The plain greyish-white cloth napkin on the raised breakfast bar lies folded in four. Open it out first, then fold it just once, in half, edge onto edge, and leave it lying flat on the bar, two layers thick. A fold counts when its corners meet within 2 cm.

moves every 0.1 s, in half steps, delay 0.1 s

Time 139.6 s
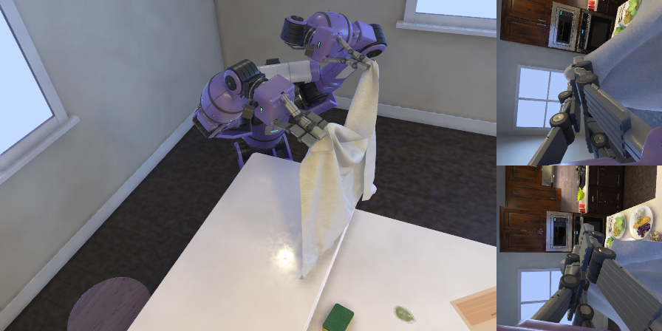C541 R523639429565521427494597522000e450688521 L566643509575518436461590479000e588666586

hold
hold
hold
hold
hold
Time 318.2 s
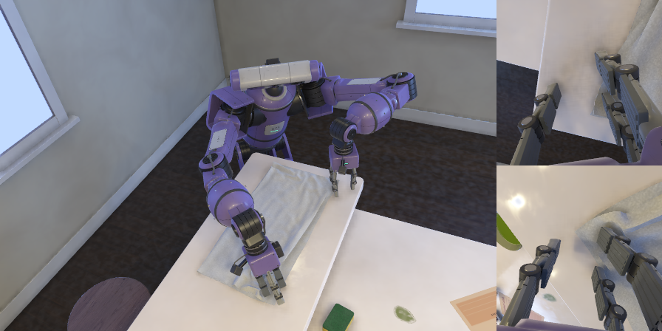C541 R492768413524593474472533590050e449729507 L559770519505600497400505499051e619710577

L504502506
L505502506
L505502506
hold
hold
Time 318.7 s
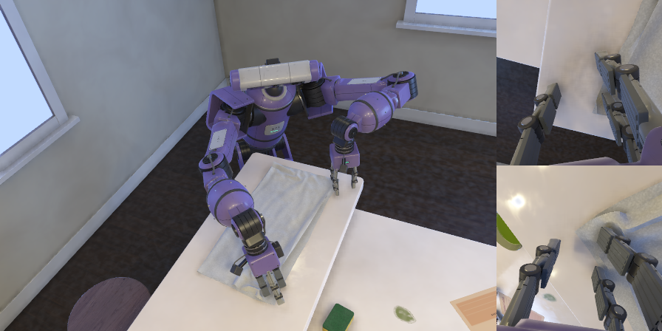C541 R492768413525593474472533590050e449729507 L560770521505600497400505499051e620710579

hold
L502500500
L504498502
L508498505
L509498507
L511500509
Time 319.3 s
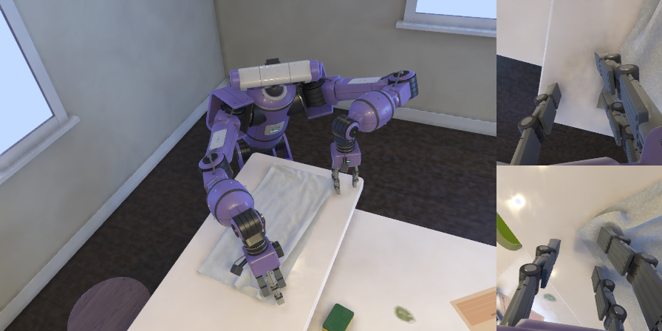C541 R492768413524593474472533590050e449729507 L562770522505600497400505499051e620710580

L513500511
L513500511
L509502509
L506502504
L504502500
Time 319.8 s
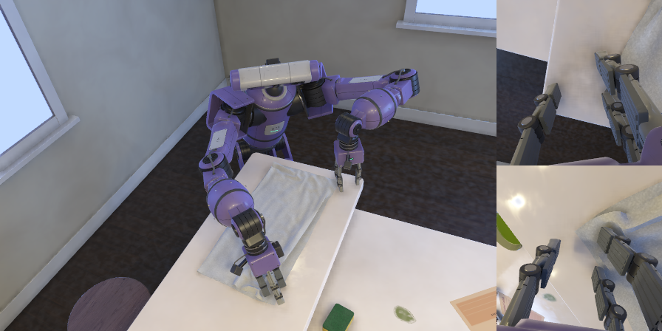C541 R492768413524593474472533590050e449729507 L565770524505600497400505499051e623710584

L502502500
hold
L500498500
L500492498
L496484496
L491478491
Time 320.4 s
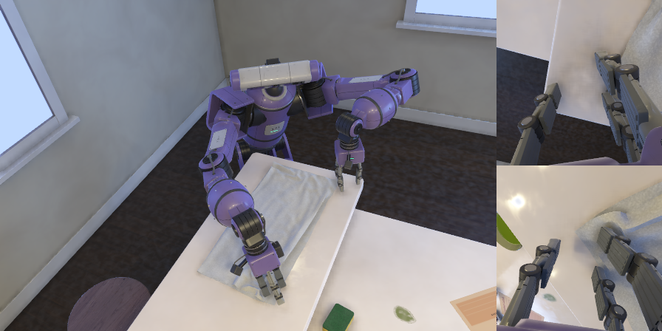C541 R492768413524593474472533590050e449729507 L565770524505600497400505499051e623710584

L480474480
L472474470
L470486470
L476496476e480490476
L489500487
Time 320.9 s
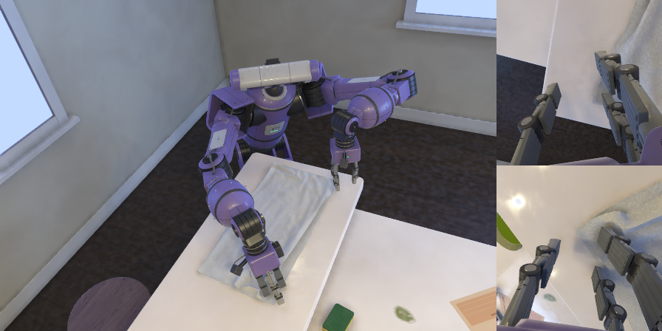C541 R492768413524593474472533590050e449729507 L560764519505600497400505499051e618708578

hold
hold
hold
hold
R500500500 L498502498
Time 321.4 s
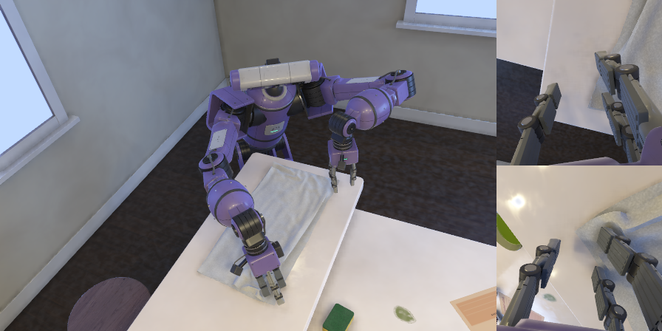C541 R492768413524593474472533590050e449729507 L558764517506600497400506499051e617707576

R500496500
R500492498 L500500500
R500488498
R500480502
R496474504
